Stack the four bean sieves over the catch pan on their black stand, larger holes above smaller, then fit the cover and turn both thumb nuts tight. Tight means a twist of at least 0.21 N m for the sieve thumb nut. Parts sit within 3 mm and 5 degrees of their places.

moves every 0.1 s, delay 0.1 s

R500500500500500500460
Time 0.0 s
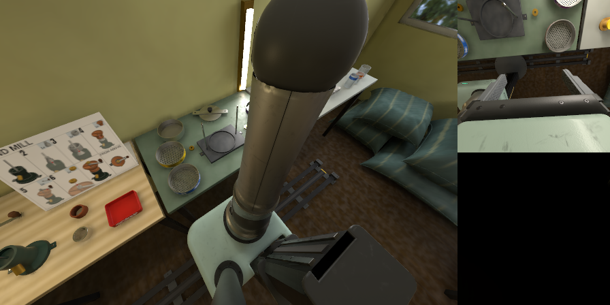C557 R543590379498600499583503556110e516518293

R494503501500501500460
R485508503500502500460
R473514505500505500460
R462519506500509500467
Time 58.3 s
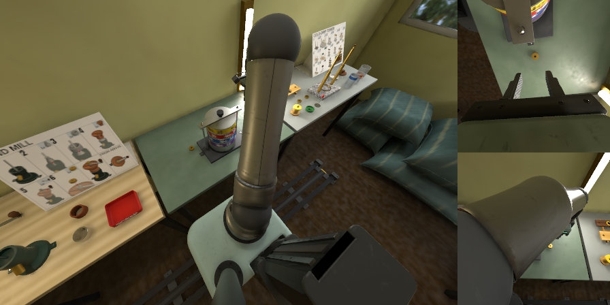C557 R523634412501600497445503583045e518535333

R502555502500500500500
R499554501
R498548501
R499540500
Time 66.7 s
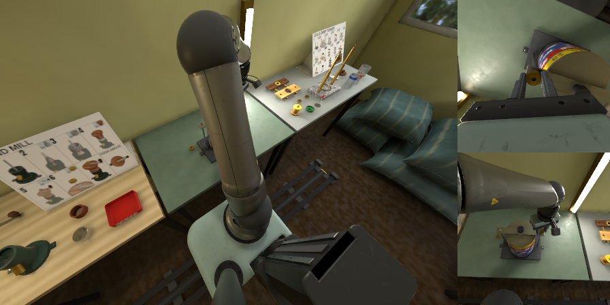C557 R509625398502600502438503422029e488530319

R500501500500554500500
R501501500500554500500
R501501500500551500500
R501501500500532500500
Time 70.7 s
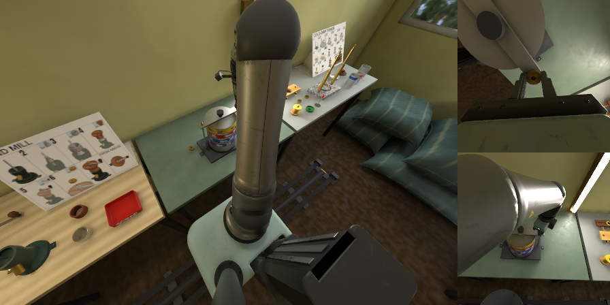C557 R508625399499600497500503600027e511526319

R499500500500552500500
R499500500500551500500
R500500501500551500500
R500500501500551500500
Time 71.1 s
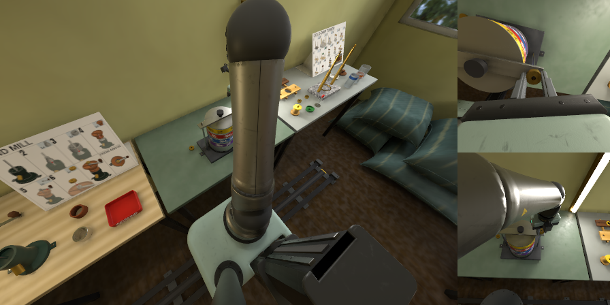C557 R508625400498600499569503572027e508526318

R500500501500552500500
R500500501500552500500
R501500502500551500500
R501500502500551500500e487502501
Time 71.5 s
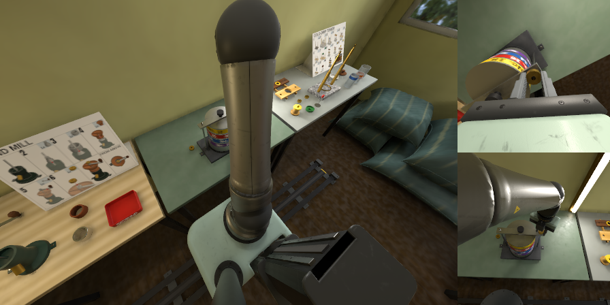C557 R509625400498600501600503493027e503527318

R502500502500551500500
R502500502500552500500
R502500502501552500500
R502500501501551499500
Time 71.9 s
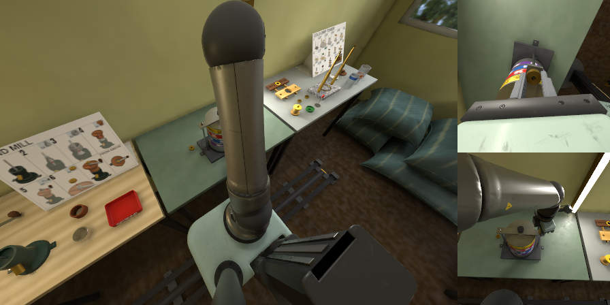C557 R509625399498600502566503425027e498528319

R502500501500551499500
R503500501500552499500
R503500501500552499500
R503500500500552499500
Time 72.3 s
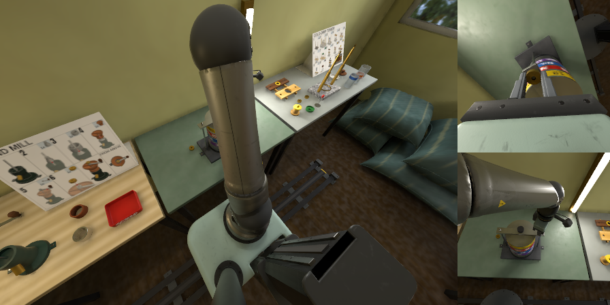C557 R509625398501600503495503400027e493529319

R503500500500551499500
R503500500500551499500
R503500499500551500500
R503500499500552500500
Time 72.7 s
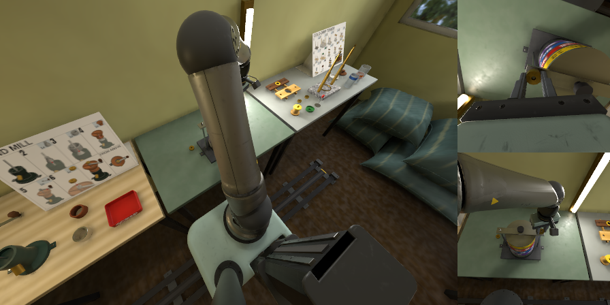C557 R508625398502600502434503425027e488530319

R502500499499552500500
R502500499499551499500
R501500498499548500500
R501500498499530500500
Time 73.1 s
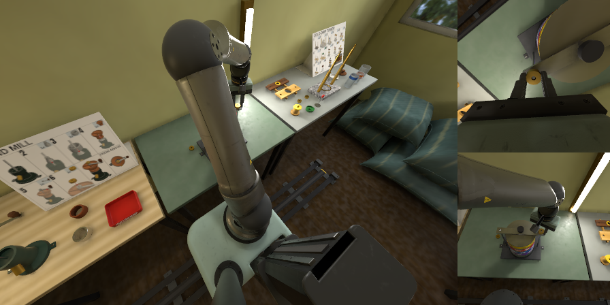C557 R508626398502600500400502502027e479534320

R501500498499510500500
hold
hold
R500500500500500500500
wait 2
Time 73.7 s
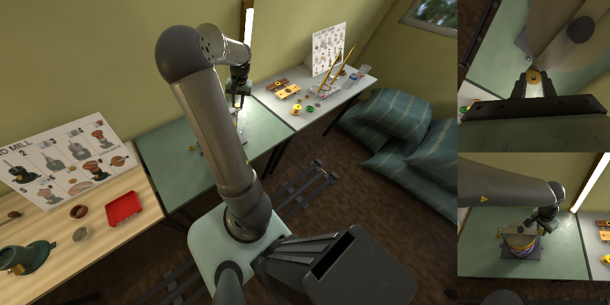C557 R508626398502600499402502520027e478535321

hold
R500500499500496500514
R500500498499490500513
R500500498499473500500
R500500500500455500500
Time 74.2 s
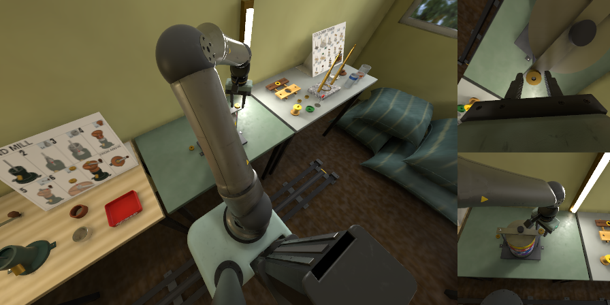C557 R508626398502600499401502513040e479534321

R501500500500446500500
R500500500500445500500
R500500500500445500500
R500500500500445500500
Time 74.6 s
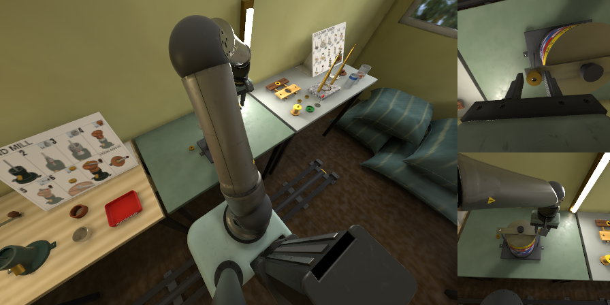C557 R509626398503600501425503434040e488530320

R500500500500445500500
R500500500500446501500
R501500500500445501500
R501499500500445500500
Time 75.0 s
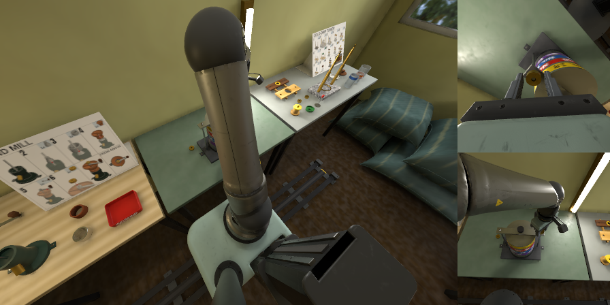C557 R509626398501600502489502401040e493529319

R500499499500446500500
R500500500500445500500
R500501500500445500500
R500501500500446500500
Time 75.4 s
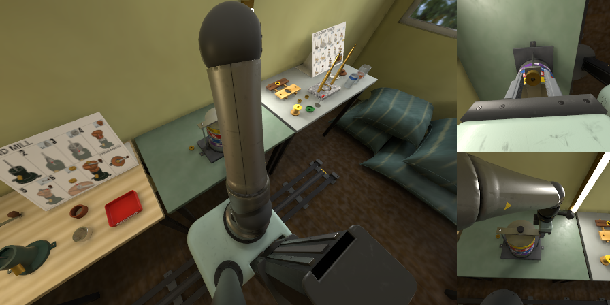C557 R510626399499600503574503433040e500527318

R500500500500445500500
R500500500500445500500
R500500500500446500500
R500500500500445500500
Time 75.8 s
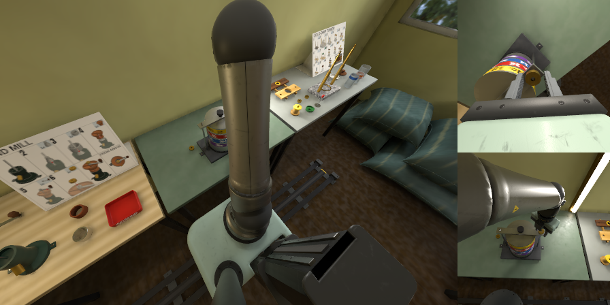C557 R509626400497600501600503499040e504527318

R500500500500445500500
R499500500500446500500
R500500500500445500500
R500500500500445500500
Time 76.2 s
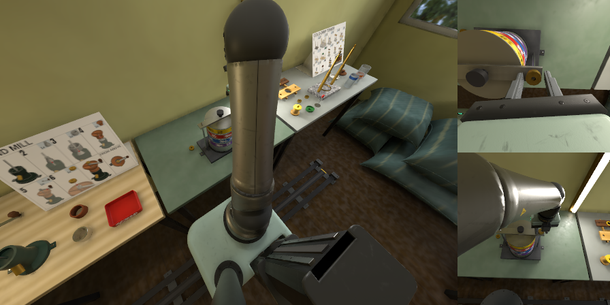C557 R508626400498600499560503580040e509526319

R500500500500445500500
R500500500500445500500
R500500500500446500500
R500500500500450500460
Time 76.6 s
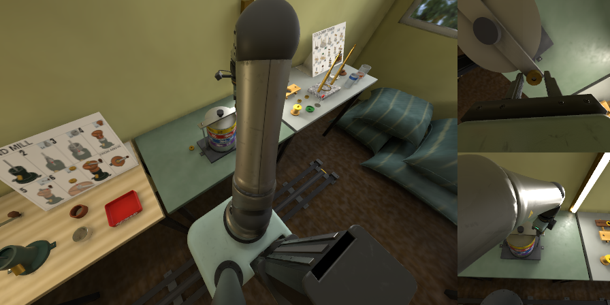C557 R507626399499600497490503599040e512526319

R500500500500471500500
R499500500500498500500
R500500499500526500500
R500500499500546500500
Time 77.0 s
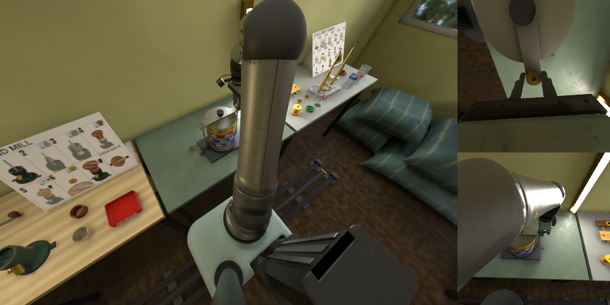C557 R507626399500600497454503589027e513526319

R500500499500555500500
R499500499500556500500
R500500499500555500500
R500500499500556500500
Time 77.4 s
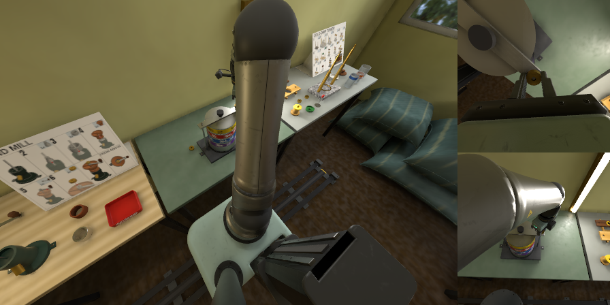C557 R507626400499600498523503597027e510526319

R500500499500556500500
R500500500500555500500
R500500500500555500500
R500500500500555500500
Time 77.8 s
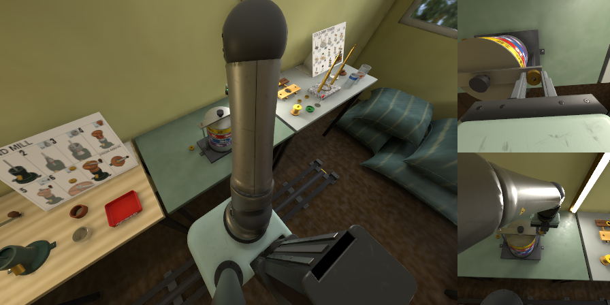C557 R509626400497600500592503538027e505527319

R500500500500555500500
R501500500500555500500
R501501500500555500500
R501501500500555500500
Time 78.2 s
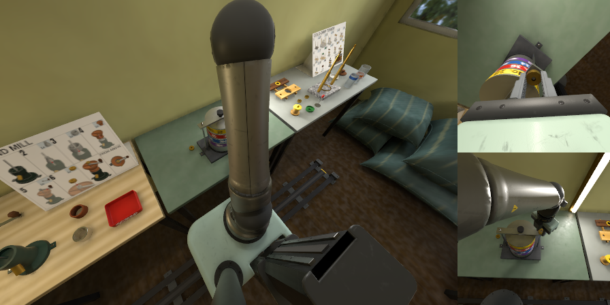C557 R509626400498600502594503467027e502527318

R501501500500555500500
R501501500500555500500
R501500500500554500500e485503501
R501500500500555500500
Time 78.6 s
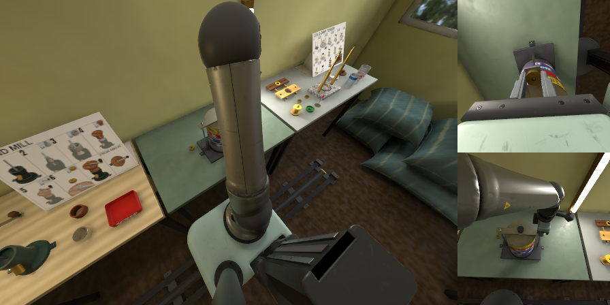C557 R510626399500600503538503408027e497528319

R501500500500555500500
R501500499500555500500
R501500499500555500500
R502500499500555500500
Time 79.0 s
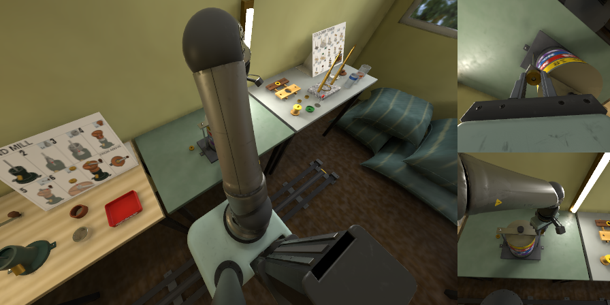C557 R509626398502600502457503410027e491530319

R501500499500555500500
R501500499500555500500
R501500499499555500500
R501500499499551500500
